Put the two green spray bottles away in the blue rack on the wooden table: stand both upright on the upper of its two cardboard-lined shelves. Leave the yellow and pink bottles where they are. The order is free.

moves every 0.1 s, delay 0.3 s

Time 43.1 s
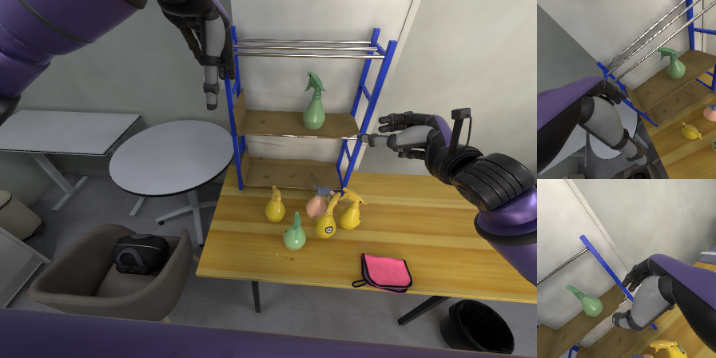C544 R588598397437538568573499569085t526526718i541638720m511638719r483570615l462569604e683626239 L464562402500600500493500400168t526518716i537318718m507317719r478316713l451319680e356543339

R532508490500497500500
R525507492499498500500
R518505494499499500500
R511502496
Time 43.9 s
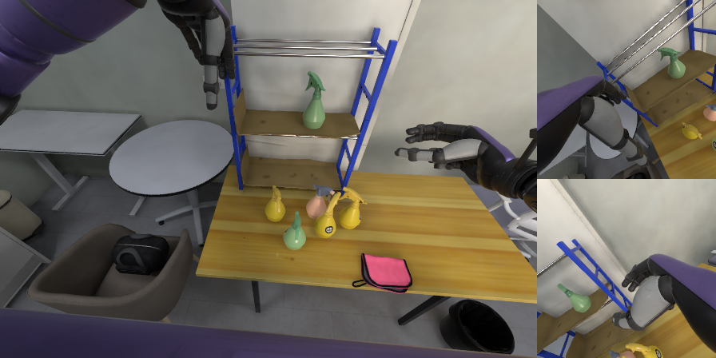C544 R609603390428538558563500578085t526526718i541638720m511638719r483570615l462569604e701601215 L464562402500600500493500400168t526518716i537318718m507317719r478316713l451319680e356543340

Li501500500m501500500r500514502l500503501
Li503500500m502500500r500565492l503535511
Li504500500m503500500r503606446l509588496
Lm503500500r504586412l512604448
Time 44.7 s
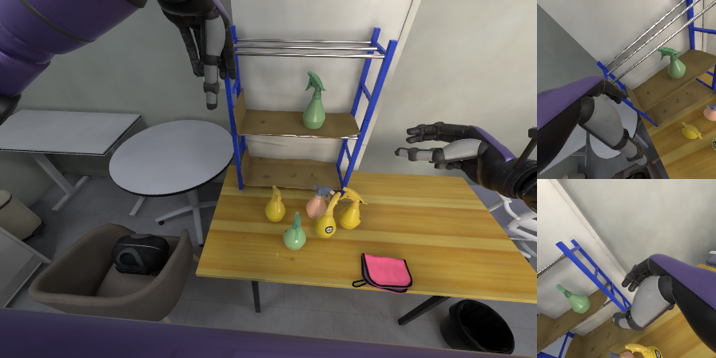C544 R609603390429538559564500577085t526526718i541638720m511638719r483570615l462569604e700602216 L464562402500600500493500400168t526519716i541318718m511317719r482431628l462434632e356543340

L501502497500499499500t500495501i500505501m500505500r501500498l501499496e500503500
Re498502511 L503507496501498497500e495499497
L506513495502497495500t500495501i501507501m500505500e492505496
Re496502510 L508516493502495492500t500495501m500505500
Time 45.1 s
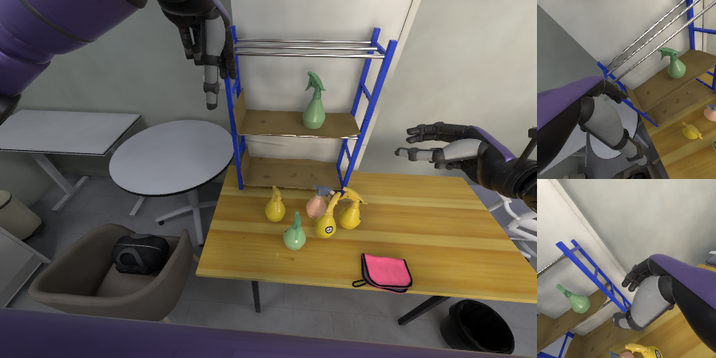C544 R609602390429538559564500577085t526526718i541638720m511638719r483570615l462569604e701602216 L464562402500600500493500400168t526517717i541320719m511318719r483430616l462432605e356541339

L510527489502493491500t500494500i500504500m500505500
L515526489503492489500t500495500i500503500m500505500
L516532484502492489500t500494500i500505500m500501500
L517532483502492488500t500492501m500506500r499499498l501500498
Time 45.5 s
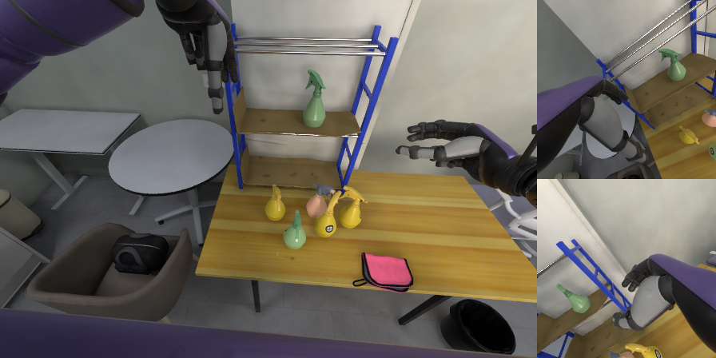C544 R609603390429538559564500577085t526526718i541638720m511638719r483570615l462569604e701601216 L468569401508600503500503400159t526511718i542327720m511325719r483430616l463431604e351544337

L516531482502493489500t500497500i500501500m500504500r499500500l501500500
L516530480502493489500t500497500i500508500m500511500
L518528479501492489500t500491499i500510499m500512500r500500501
L520527478501492489500t500490500i500510500m500511500
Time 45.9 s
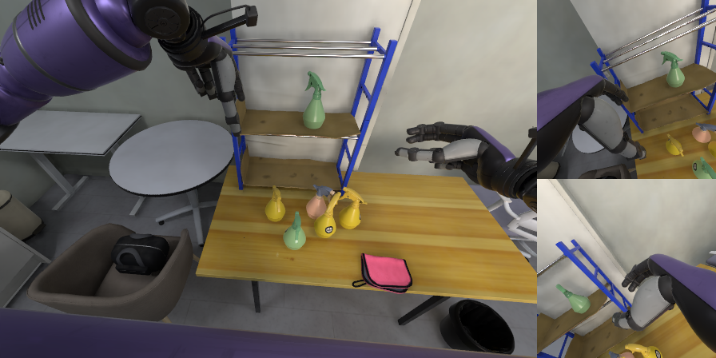C544 R609603390429538559564500577085t526526718i541638720m511638719r483570615l462569604e701601216 L476583395526596511515508401143t526501718i542332720m511332719r482430615l463431603e349558336

L520526478501493490500t500490500i500509500m500505500
L518527477502493490500t500496500i500505500m500505500
L518527476502492490500t500491500i500504500m500505500e511533498
L519528475501492490500t500497500i500504500m500505500
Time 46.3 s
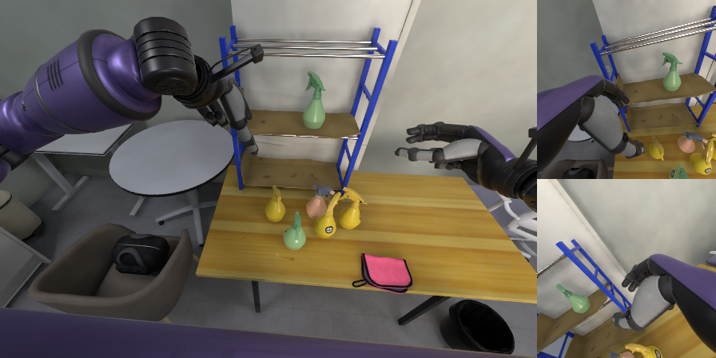C544 R609603390429538559564500577085t526526718i541638720m511638719r483570615l462569604e701601216 L485595387540589520528508404121t526491718i541345720m511344719r483430616l463431604e351572335

L519527475501492490500t500491500i500510500m500510500
L519528475501492490500t500494500i500504500m500504500r500500498l500500499
L518528475502492490500t500499500i500501500m500502500r500499500l500501500e517538494
L517528475502493490500t500497500i500505500m500505500
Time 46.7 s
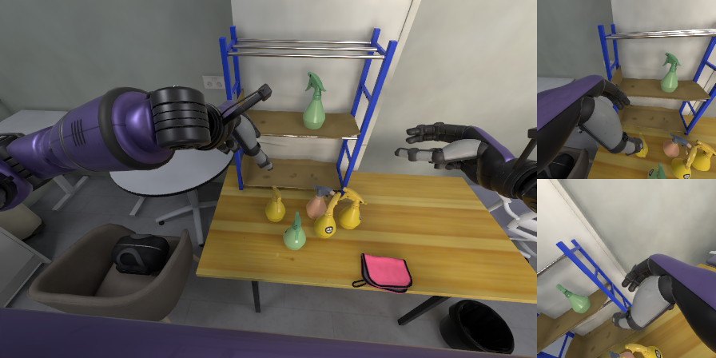C544 R609604390429538559564500577085t526526718i541638720m511638719r483570615l462569604e701601216 L493606378552580529541506409106t527484718i541353720m511352719r483430616l463431604e357587334

L518529475502493490500i500505500m500505500r500500501l501500500
L518530476502493491500t500496500i500505500m500505500e521538490
L520530477503493492500t500496500i500504500m500504500
L520529477504493494500t500496500e526532491
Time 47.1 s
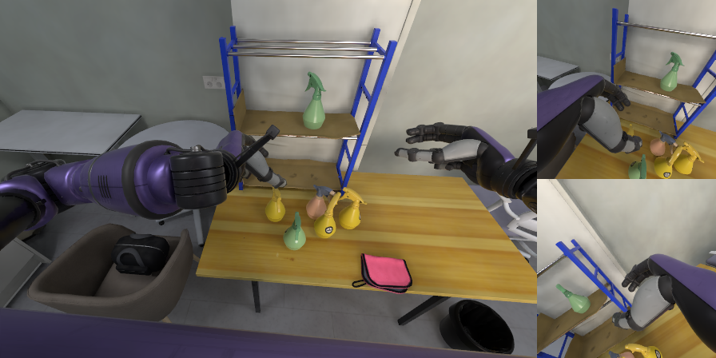C544 R609604390429538559564500577085t526526718i541638720m511638719r483570615l462569604e701601216 L500616369559571538551503414096t527480718i541357720m511357719r483429616l463432604e366604331

L520529477504493495500t500495500i500503500m500503500r500500499e527537484
L519530478504493495500t501484498i499509499m500508498r500500495l500499496e526549472
L517532479504493495500t499500500i500500499m501500500r499500500l500500501e522558459
L516533479504493495500t499505500i500497500r500500502l500500502e518559451
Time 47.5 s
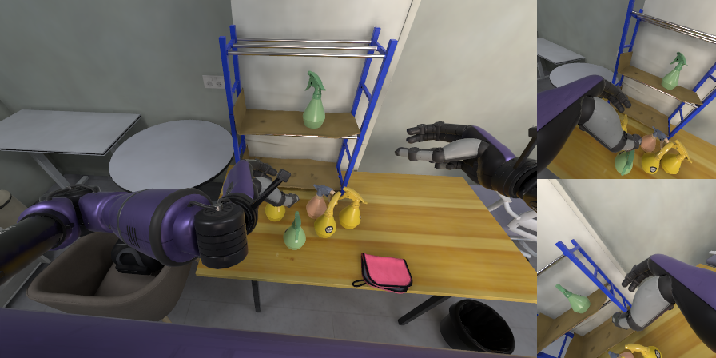C544 R609603390429538559564500577085t526526718i541638720m511638719r483570615l462569604e701601216 L509628360562560551562502422085t527474718i541362720m511362719r483430616l463432604e379620326

L514533479505493494500m500496501e514555446
L512534479506493494500e510551442
L511535480506493494500e507547439
L510537483506493494500e506542436
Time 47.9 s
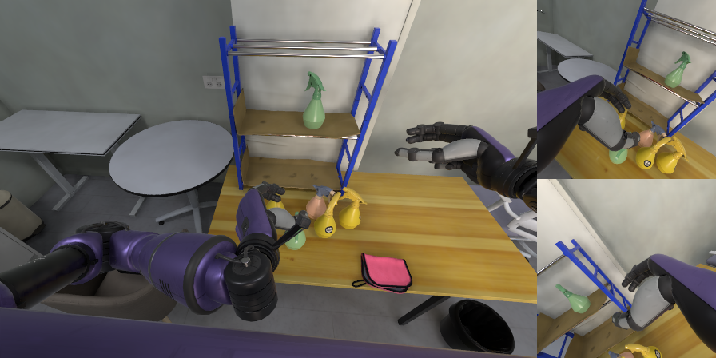C544 R609603390429538559564500577085t526526718i541638720m511638719r483570615l462569604e701601216 L516641352560552561570502429085t526473718i541363719m511363719r483430616l462431604e390644307

L508536486505494494500e504534440
L505534489505494494500e502525448
L503529492504495495500e502519456
L502523495503496497500e502514462
